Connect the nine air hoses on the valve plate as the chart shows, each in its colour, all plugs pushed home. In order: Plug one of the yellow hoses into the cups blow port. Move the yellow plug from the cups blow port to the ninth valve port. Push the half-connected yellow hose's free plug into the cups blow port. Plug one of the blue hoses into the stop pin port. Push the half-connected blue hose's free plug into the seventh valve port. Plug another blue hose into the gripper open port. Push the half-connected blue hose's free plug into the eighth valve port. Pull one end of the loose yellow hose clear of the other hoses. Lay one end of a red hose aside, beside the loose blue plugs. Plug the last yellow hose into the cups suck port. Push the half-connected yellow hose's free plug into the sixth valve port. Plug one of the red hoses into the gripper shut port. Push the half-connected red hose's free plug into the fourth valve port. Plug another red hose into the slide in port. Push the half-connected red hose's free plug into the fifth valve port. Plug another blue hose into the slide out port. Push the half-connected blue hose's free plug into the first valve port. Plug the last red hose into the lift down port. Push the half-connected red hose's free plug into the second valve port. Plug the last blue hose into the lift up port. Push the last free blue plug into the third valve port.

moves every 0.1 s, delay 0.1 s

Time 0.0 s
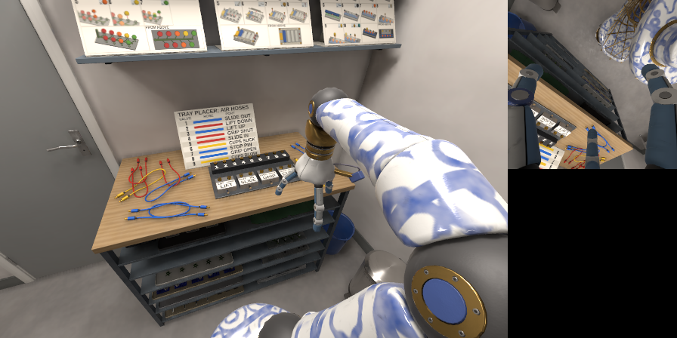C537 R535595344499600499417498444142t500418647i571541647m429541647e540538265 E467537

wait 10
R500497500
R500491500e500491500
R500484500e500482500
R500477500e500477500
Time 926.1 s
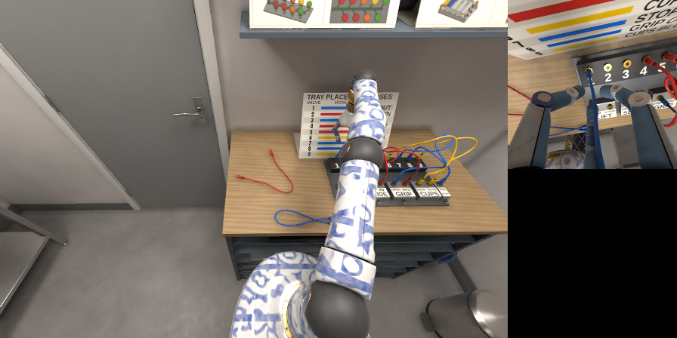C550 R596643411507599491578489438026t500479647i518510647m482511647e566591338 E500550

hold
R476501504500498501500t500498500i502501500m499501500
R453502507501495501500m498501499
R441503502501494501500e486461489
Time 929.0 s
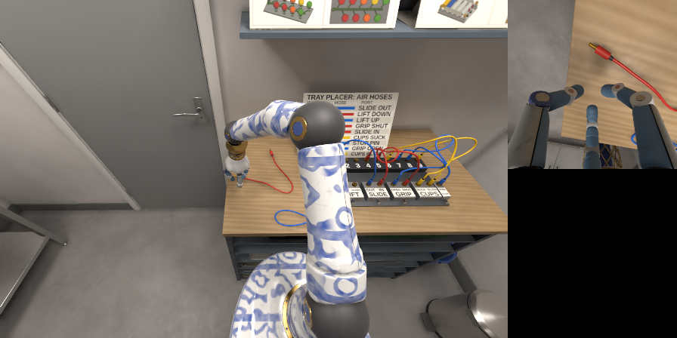C550 R485665379498600501596502473030t500477647i520511647m480511647e528559326 E500550

R508501524
hold
R501500500500500500500
hold
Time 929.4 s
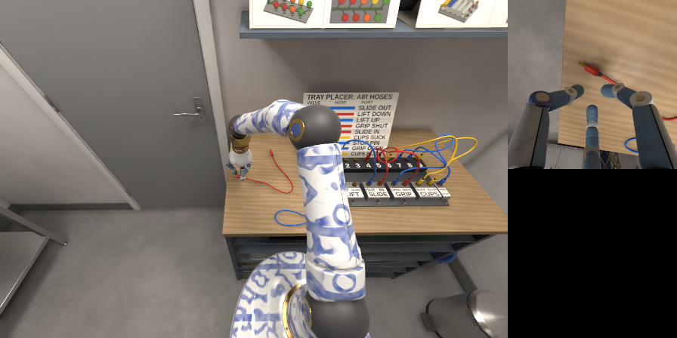C550 R488665387498600501596502471030t500477647i520512647m480511647e529561328 E500550

hold
Rt500488500i495497500m505497500
Rt500479500
Rt500478500
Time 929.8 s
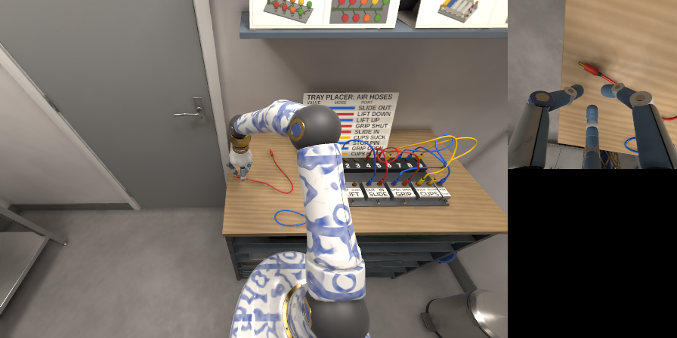C550 R488666387498600501596502471031t500472647i518511647m482510647e529562328 E500550

Rt500484500m502499500
hold
hold
hold
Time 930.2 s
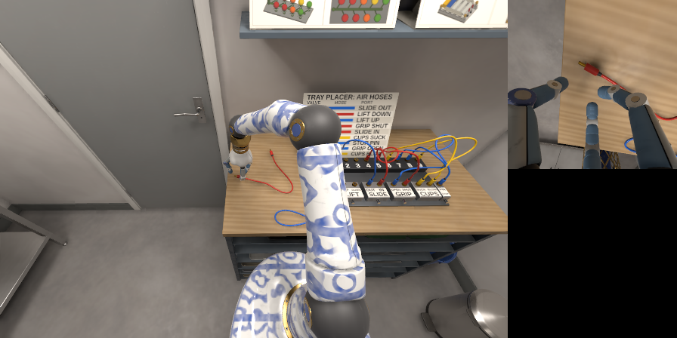C550 R488666387498600501596502471039t500452647i515509647m485509647e529562328 E500550

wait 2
R505506508500499500500
R510513515
R509520515500499500500
R505522509
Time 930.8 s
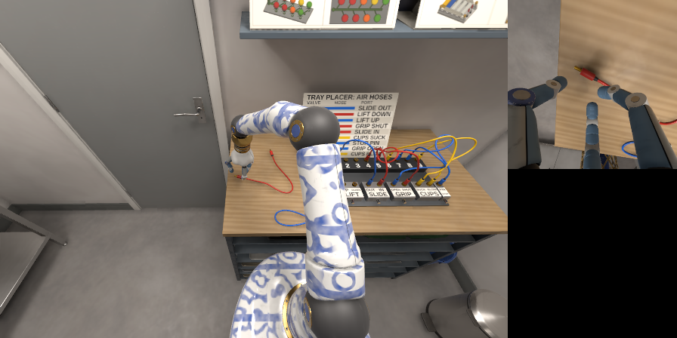C550 R490669391498600501596502472040t500452647i515509647m485509647e529566332 E500550

R501514504
R500505501
hold
hold
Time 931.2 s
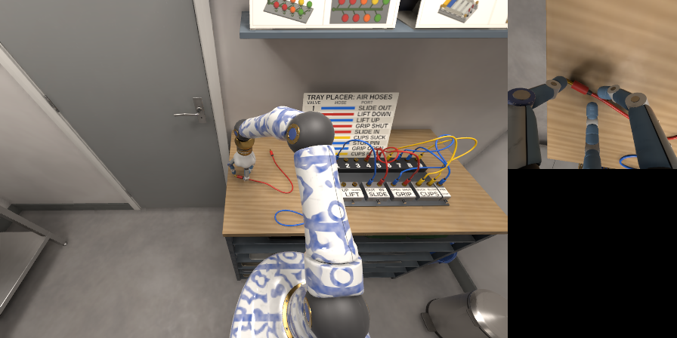C550 R491674393498600501596502473040t500452647i515509647m485509647e529569333 E500550

hold
hold
R501502500
R502507500501501500500
R502509500
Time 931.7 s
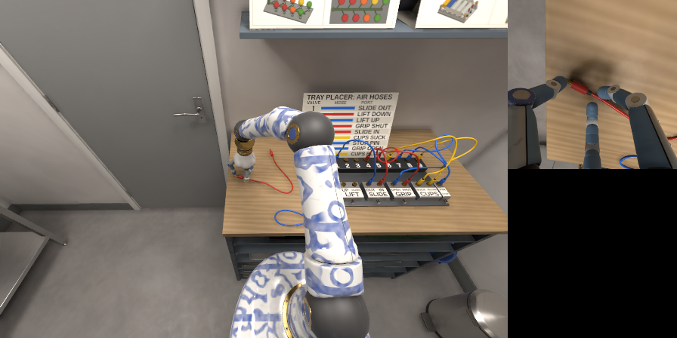C550 R491676393498600501596502472040t500452647i515509647m485509647e529569333 E500550

R501507500
R500505500t500500499
hold
Rt500500499
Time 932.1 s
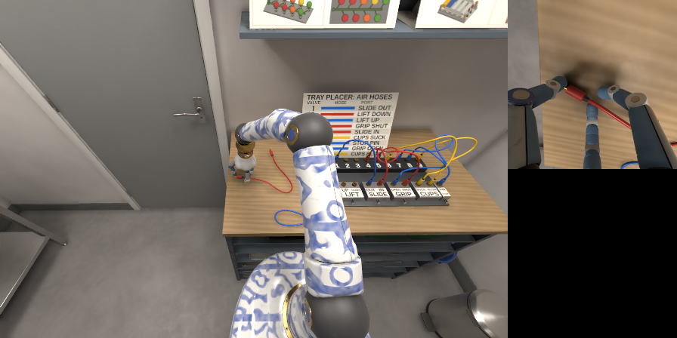C550 R491678393498600502596502472039t500452646i515509647m485509647e528570334 E500550

R500500500
hold
Rt500500501
hold
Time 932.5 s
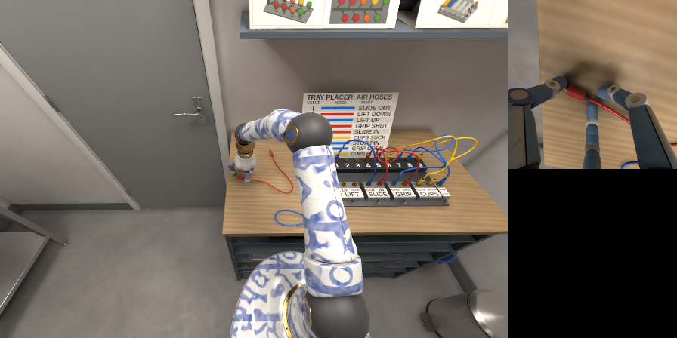C550 R491678393498600502596502472040t500451646i515509647m485508647e528570334 E500550

Rm501501500
hold
Ri497498500m503499500
Rm503498500
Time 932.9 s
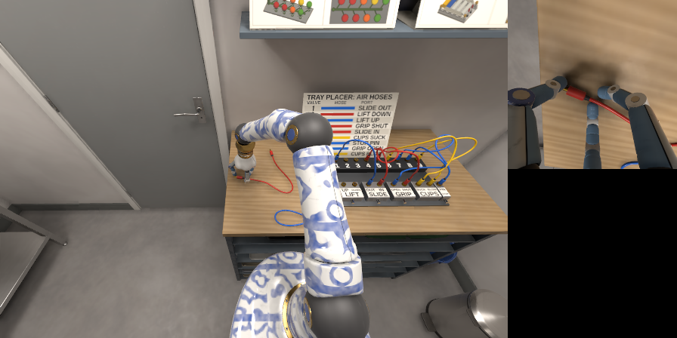C550 R491678393498600502596502472039t500451647i515508647m486509647e528570334 E500550

Rm503497500
Ri497498500m502497500
Ri497498500m502496500
Ri497498500m502497500
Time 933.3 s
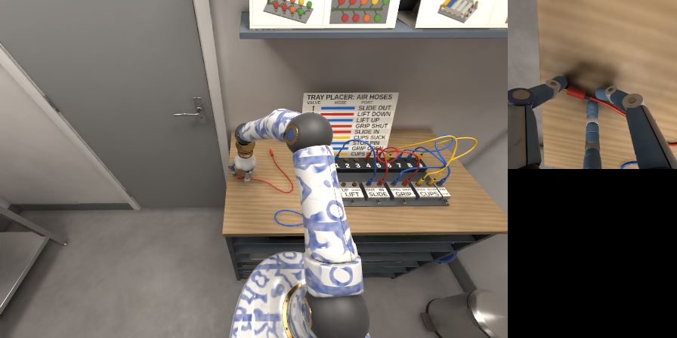C550 R491678393498600502596502472034t500451647i511506647m489506647e528570334 E500550

Ri497498500m503497500
Ri496498500m503498500
Rm504499500
Ri495499499m504500500
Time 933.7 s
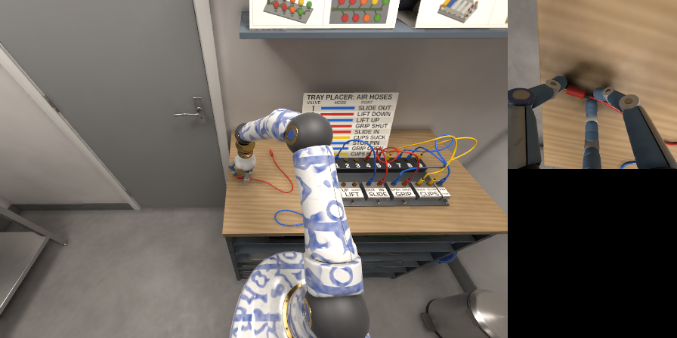C550 R491678393498600502596502472031t500451647i509505648m490504648e528570334 E500550

Ri494498498m506501499
Ri492498496m508501498
Rm510501496
Ri502503500m499505500
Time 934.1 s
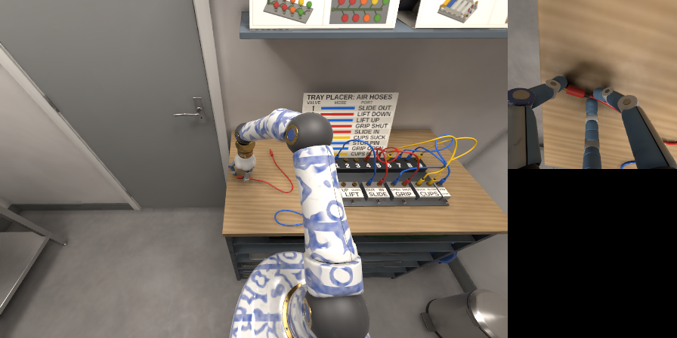C550 R491677393498600502596502472030t500451647i509505648m491504648e528570334 E500550

Rm498504500
Rt500500499i503503500
Ri503502500m497502500
Ri504501500m496501500
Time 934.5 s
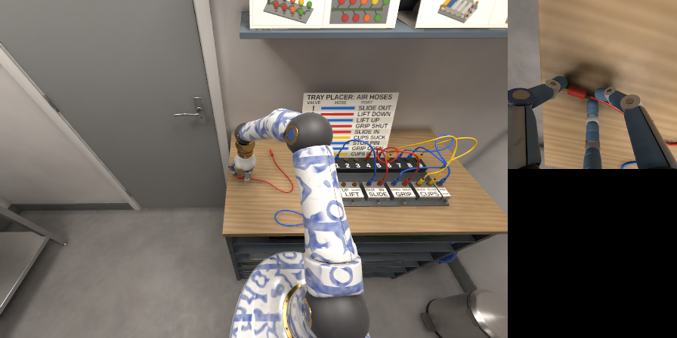C550 R491678393498600502596502472033t500451646i511507647m489507647e528570334 E500550

Ri505500500m496500500
Rt500500501i506500501m494499501
Ri508501502m492500502
hold
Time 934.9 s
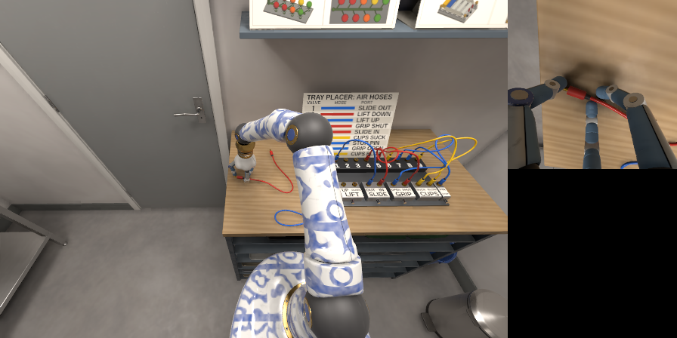C550 R491678393498600502596502472038t500451647i515507647m485506647e528570334 E500550

hold
hold
R501490500
R501482500
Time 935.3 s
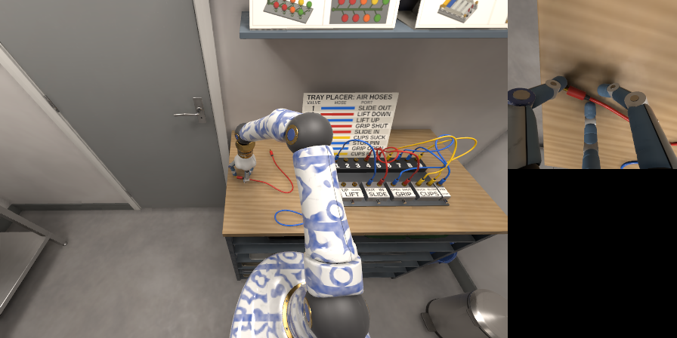C550 R492676393498600502596502472043t500451647i519508649m481506648e529569333 E500550

R501486500i497502499m502503499
R500495500i498502499m502503499
R500501500i499502499m501504499
Ri500501499m500502499
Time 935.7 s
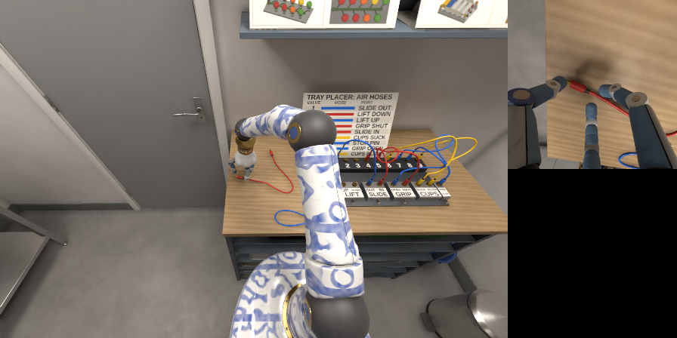C550 R492673393498600502596502472043t500451647i518510648m482509648e529567332 E500550

hold
hold
hold
R500485500
R500472501
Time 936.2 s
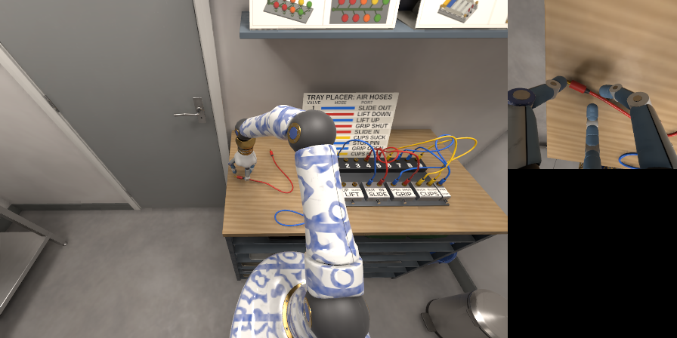C550 R492671393498600502596502472044t500451647i518510647m482510647e529566331 E500550

R500477500
hold
hold
hold
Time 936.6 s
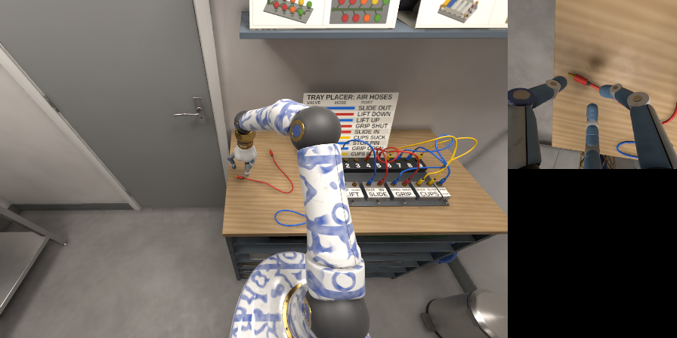C550 R492665393498600502596502472044t500451647i518510647m482510647e529563330 E500550

Ri497499500m503498500
hold
hold
hold
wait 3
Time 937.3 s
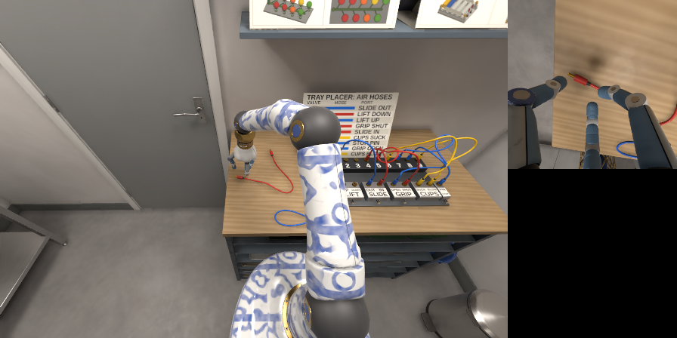C550 R492665393498600502596502472039t500451647i515509647m485508647e529563330 E500550

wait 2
R498516498500501500500
R497530496499502500500
R497524497499502500500
R499508499
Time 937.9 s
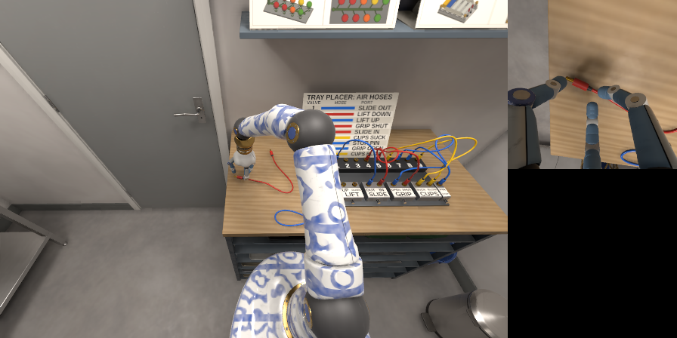C550 R491674392498600501595502470039t500451647i515509647m485508647e528567332 E500550

hold
hold
R500501500
R501506500501502500500
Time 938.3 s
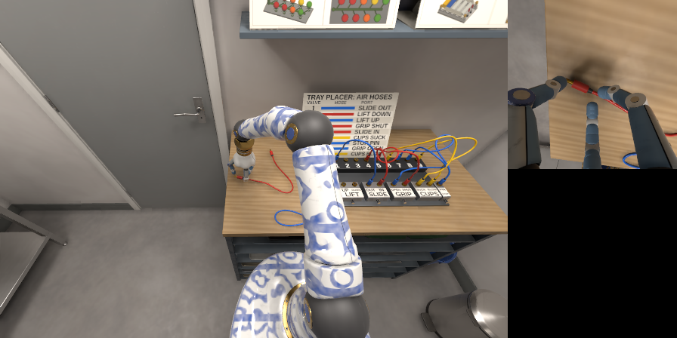C550 R491674392498600501595502470039t500451647i515509647m485508647e528567332 E500550

R501512500501504500500
R501511499
R500506500500501500500
R500503500t500500499
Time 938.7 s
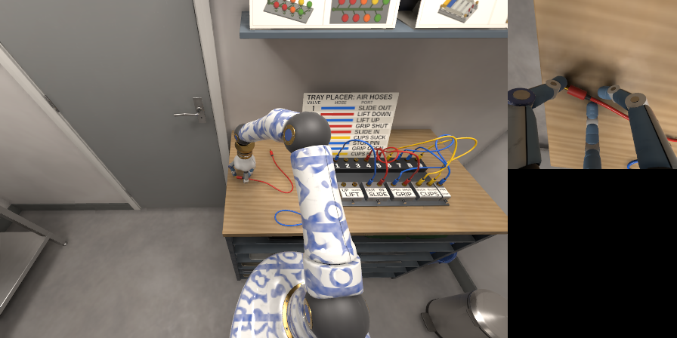C550 R491678392498600502594502466039t500451647i515509647m485508647e527569333 E500550

R500502500i500499499
R500501500m499501499
hold
hold
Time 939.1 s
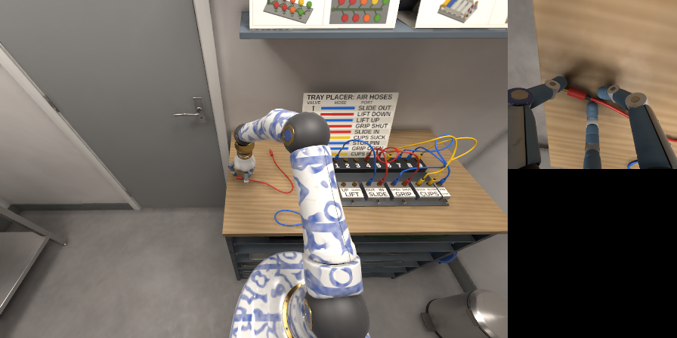C550 R491678392498600502594502466039t500451646i514508646m485509646e527569333 E500550

hold
Ri501501501m503498501
Ri497499500m503498500
hold
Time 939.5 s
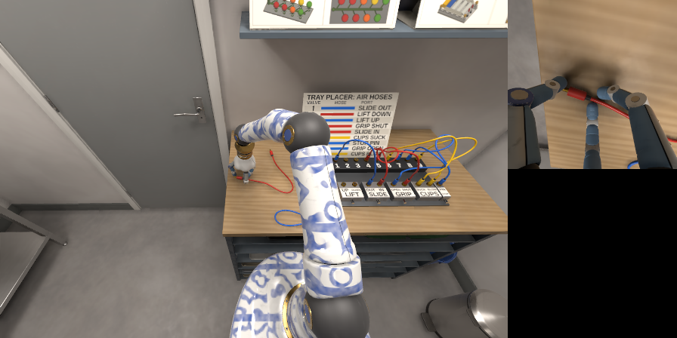C550 R491678392498600502594502466038t500451646i514508646m486508646e527569333 E500550

Rm503498500
Ri498499500m503498500
Rm503498500
Rm503498500
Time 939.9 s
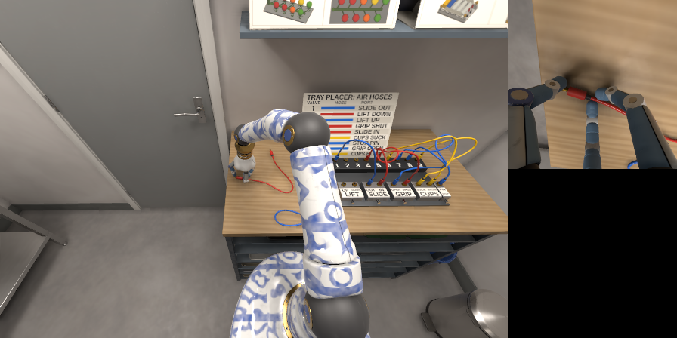C550 R491678392498600502594502466034t500451646i511507646m489506646e527569333 E500550

Rm503498500
Ri499499500m503498500
Rt500500501m503498500
Rm503498500
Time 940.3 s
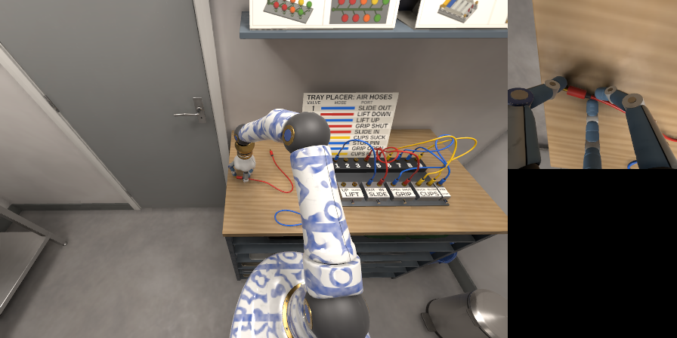C550 R491678392498600502594502466032t500451646i512506646m491505647e527569333 E500550

Ri498500500m503498500
Rm503498500
Rm503498500
Ri501502500m497502500
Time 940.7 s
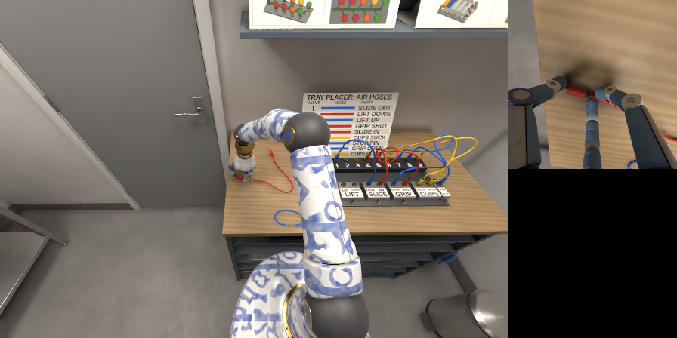C550 R491678392498600502594502466032t500451647i512506647m492504647e527569333 E500550

Ri502503500
Ri502503500
Ri502503500m497501500
Ri502504500m497501500
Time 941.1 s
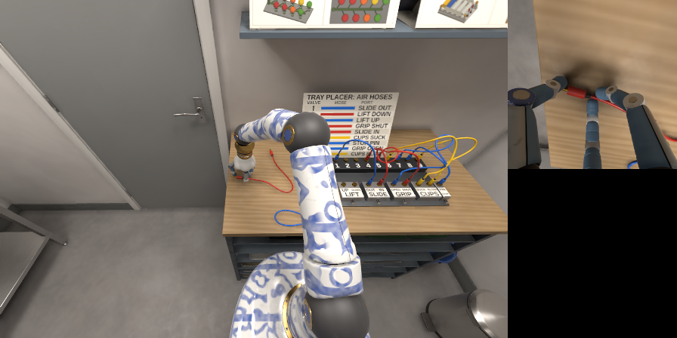C550 R491678392498600502594502466034t500451647i513507647m490506646e527569333 E500550

Rm496501500
Ri502503500
Ri504502500m496502500
Ri504501501m496503501
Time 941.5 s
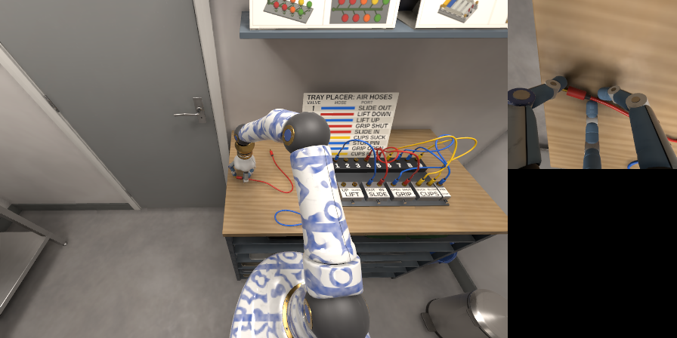C550 R491678392498600502594502466038t500451647i515510646m488506646e527569333 E500550

hold
hold
R501492500500497500500
R501486499500493500500
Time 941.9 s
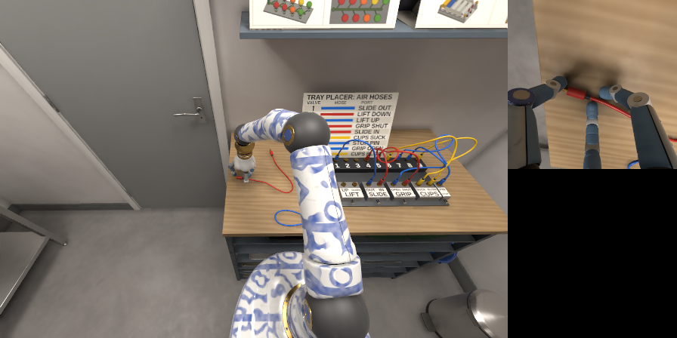C550 R491677392498600502595502467041t500451647i517510647m485508647e527568333 E500550

R501488499499489501500i498498500m500500501
R500494500499488501500m501500500
R500502500500503500500m501500500
R500503500501508499500
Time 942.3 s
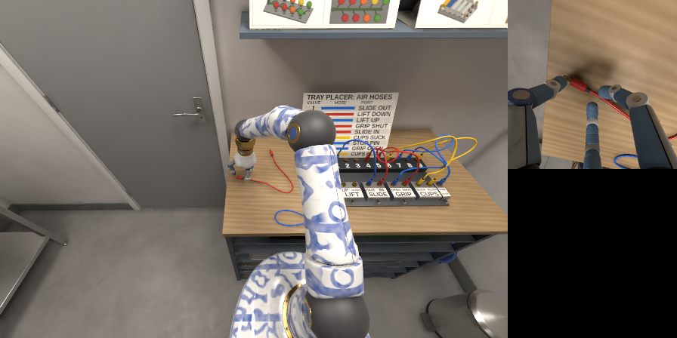C550 R491674392498600501597503476040t500451647i515509647m485509647e528567332 E500550

hold
R500499500
hold
R499500499
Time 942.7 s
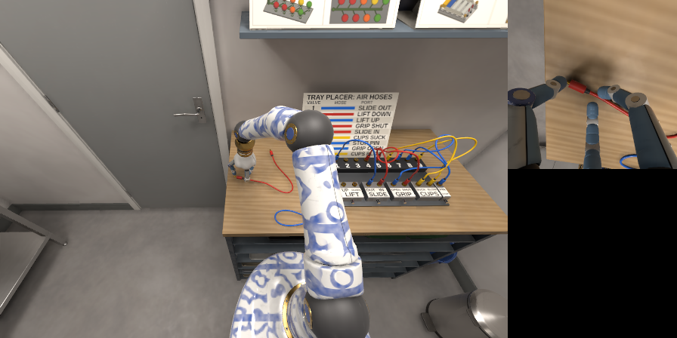C550 R491674392499600502596502472040t500451647i515509647m485509647e527567332 E500550

R499504499500498501500
R499508499499496501500
R499508499
R500505500
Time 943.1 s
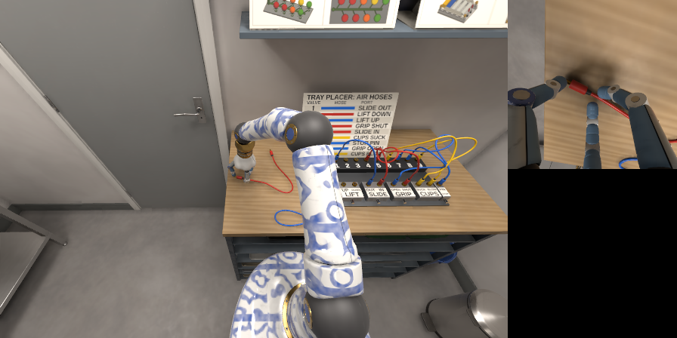C550 R491677391498600501597503476040t500451647i515509647m485509647e528568333 E500550

R500503499t500500499
Rt500501499
R500500500t500502499
hold
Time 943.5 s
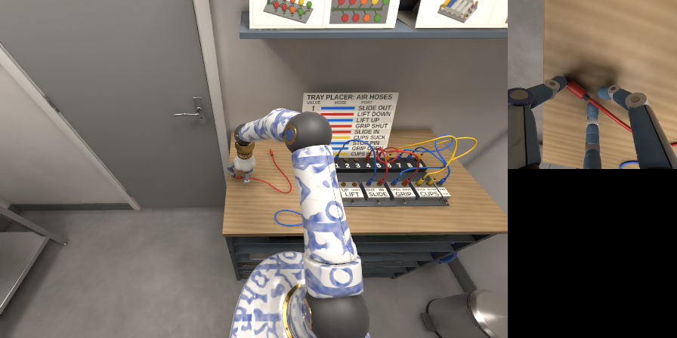C550 R491678391497600501597503476040t500451646i515509647m485509647e528569333 E500550

Rt500502500
hold
Rt500502501
Rt500501502
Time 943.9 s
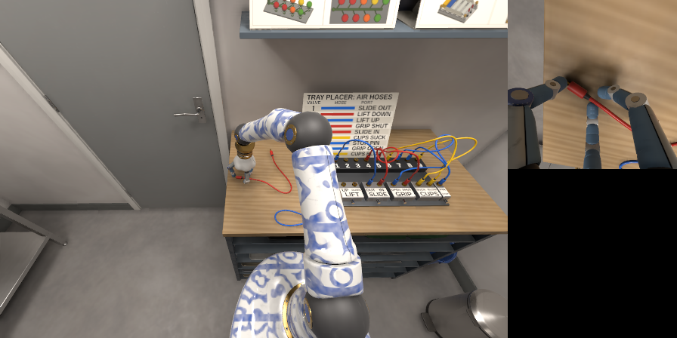C550 R491677391497600501597503476039t500452646i515509647m485509647e528569333 E500550

hold
Rt500500502
Rt500499500
Rt500499498i497498500m503498500
Rt500497497
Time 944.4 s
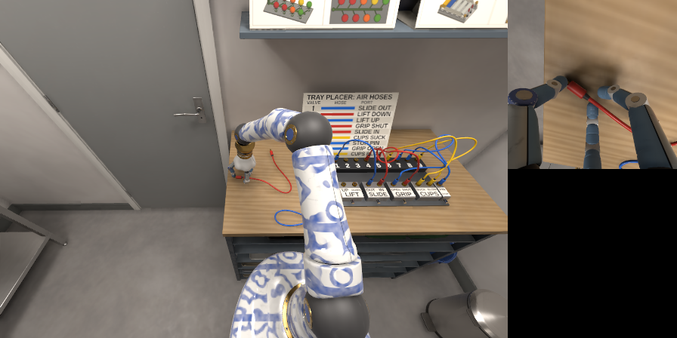C550 R491677391497600501597503476039t500451648i515509647m485509647e528568333 E500550

Ri497498500
Rt500498498i497498500m503498500
Rt500500499i497498500m503498500
Rt500503501i497498500m503498500
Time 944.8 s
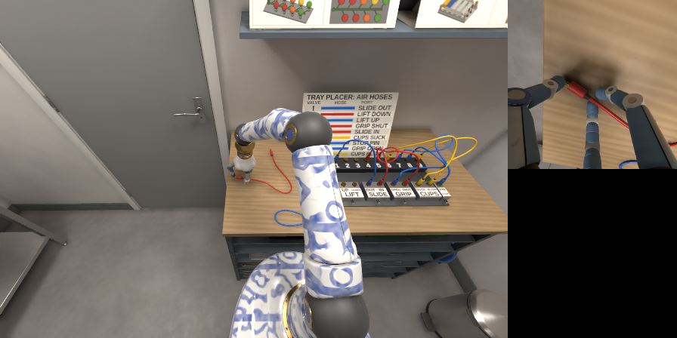C550 R491677391497600501597503476036t500449645i512506647m488507647e528569333 E500550

Rt500502502i497498500m504498499
Rt500502502i497498499m503498499
Rt500503502i497499499m503498499
Rt500503502
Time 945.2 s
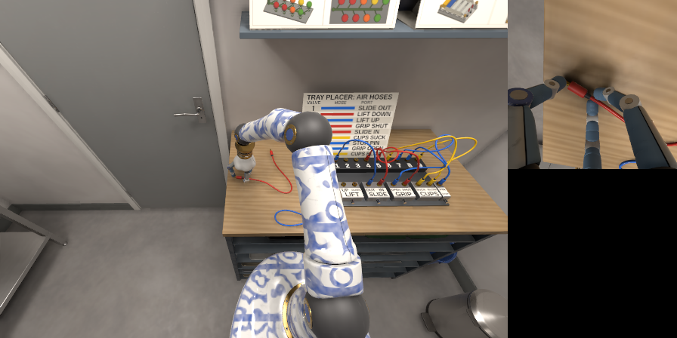C550 R491677391497600501597503476032t500450647i510505647m490505647e528569333 E500550

Rt500504502
hold
Rt500503499
Rt500499498
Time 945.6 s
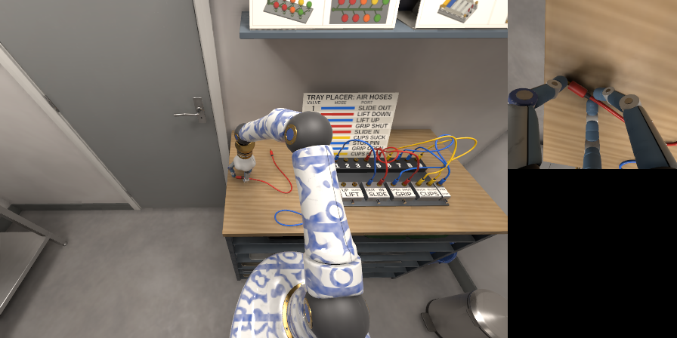C550 R490677391497600501597503476031t500452649i510505647m490505648e528568333 E500550

R500500500500499502500t500496497
R502499499502495509500t500496497
R504499498503492517500t500497497
R506499498504492522500t500501500
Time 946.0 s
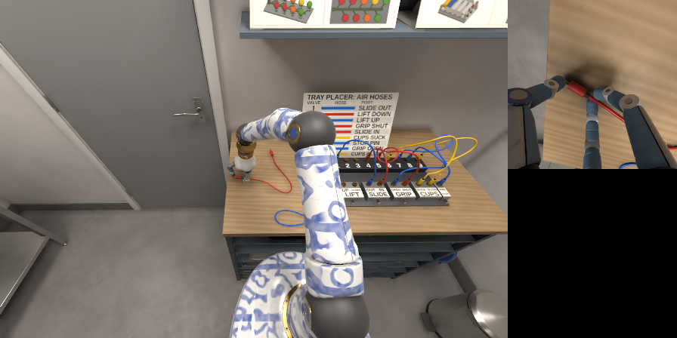C550 R491677391489599503597512480033t500448645i510505647m490505648e536567333 E500550

R505499499505493523500t500503501
R505499500505496524500t500503502
R505499499504498526500
R505500500503500526500
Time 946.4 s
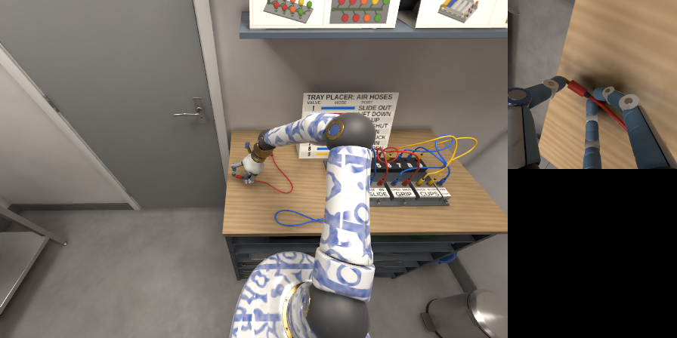C550 R492677391457590507590543490031t500451646i510505647m491505648e559573333 E500550

R504500500503500526500e568550495
R504501500503500526500
R504500501503500524500
R502500501502500516500
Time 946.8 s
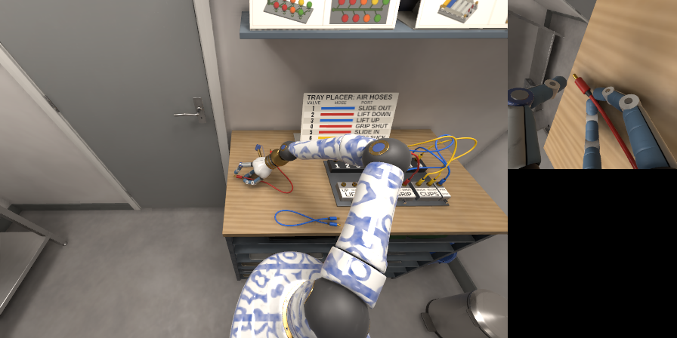C550 R492677391429569510569572493031t500451646i510505647m491505647e583594330 E500550

R501500500
hold
hold
hold
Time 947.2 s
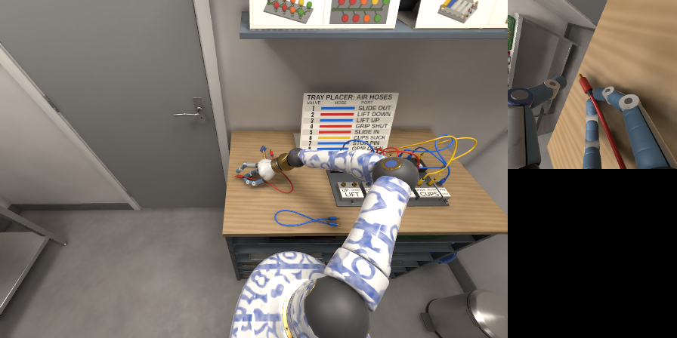C550 R493677391422562511562578494031t500451646i510505647m491505647e587598329 E500550

hold
Rt500511500
Rt500507502
Rt500507502
Rt500507501
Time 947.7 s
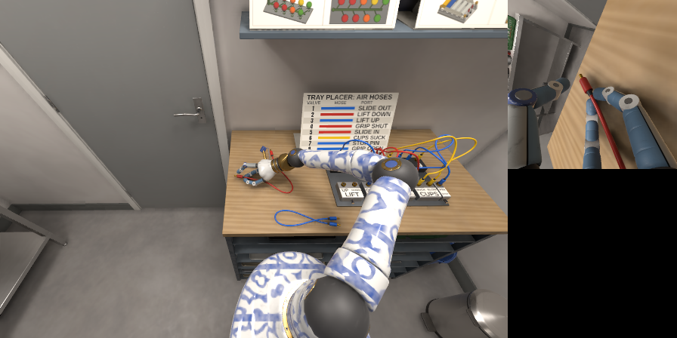C550 R493677391422562511562578493026t500458647i510505647m491505647e587599329 E500550

Rt500509500
Rt500510500
Rt500509500
Rt500509499
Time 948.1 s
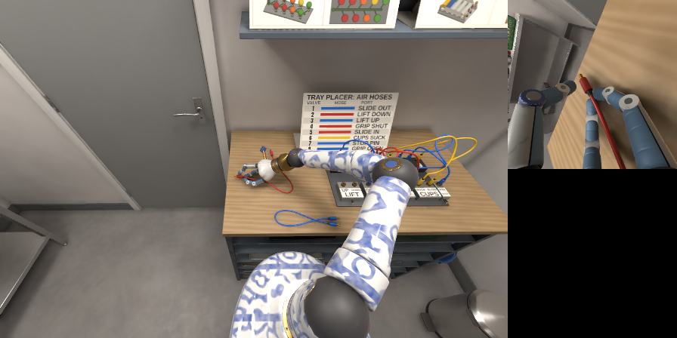C550 R493677391422562511562578493019t500468648i510505647m491505647e587599329 E500550

Rt500510499
Rt500509498
Rt500506499
hold
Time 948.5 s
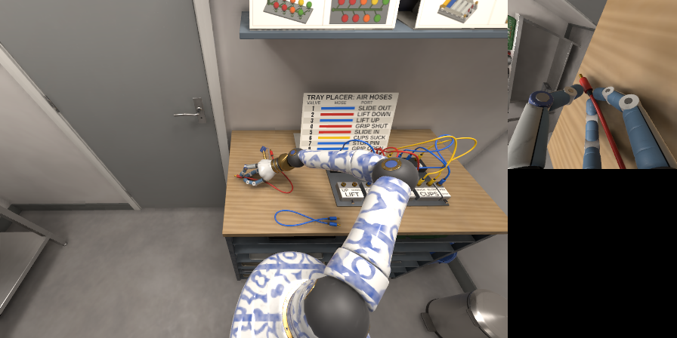C550 R493677391422562511562578493012t500479647i510505647m491505647e587599329 E500550

Rt500505501
Rt500505501
Rt500505501
Rt500507499
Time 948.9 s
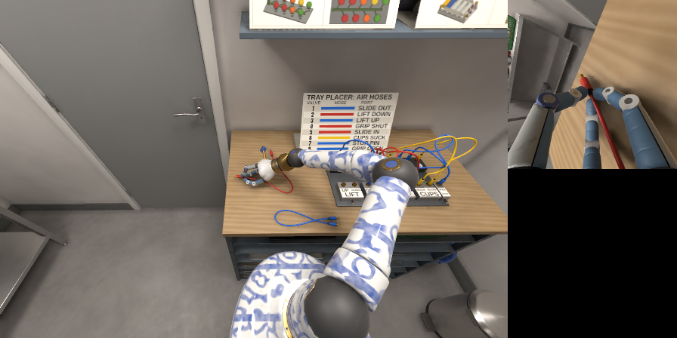C550 R493677391422562511562578493008t500485647i510505647m491505647e587599329 E500550

Rt500505499
hold
Rt500504499
Rt500505499
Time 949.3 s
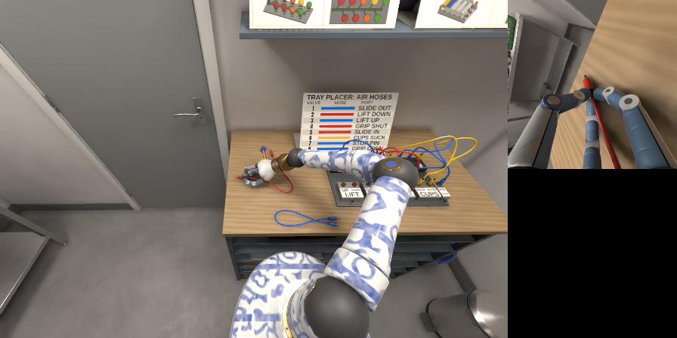C550 R493677391422562511562578493005t500489647i509505647m491505647e587599329 E500550

Rt500506498
Rt500506498
Ri496498499
Rt500505497i495496498
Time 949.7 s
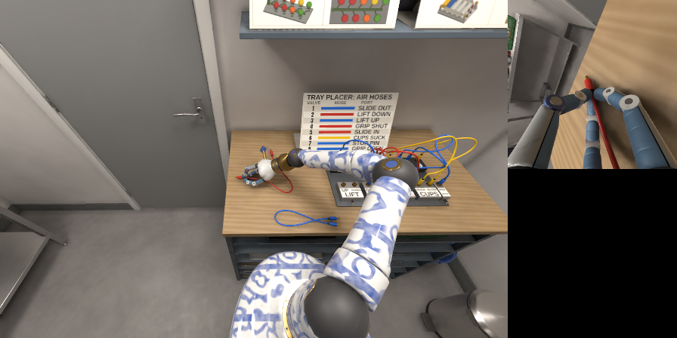C550 R493677391422562511562578493005t500491647i509506647m491506648e587599329 E500550

Rt500504497i495496499
Rt500502496i495495498
Rt500501497i494495497
Rt500500498i495496497
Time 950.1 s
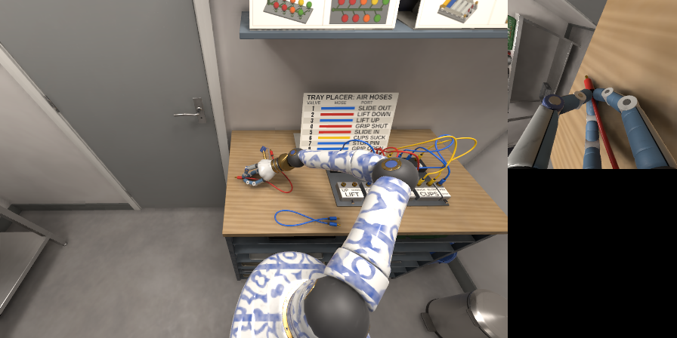C550 R493677391422562511562578493004t500490645i508505648m490505648e587599329 E500550

Rt500500501i498498498
Rt500501502i499499499
Rt500505501i499500499
hold
